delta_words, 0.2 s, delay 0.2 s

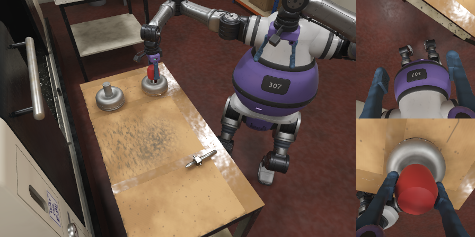R -122 769 1015, 0 100 0, -42 0 91, 59. L 316 497 717, 0 100 0, -94 0 35, 100. Camera 870, 0 74 68, 100 1 0

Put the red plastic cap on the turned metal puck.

R right 2 down 7 tipaway 0 close 5 L right 0
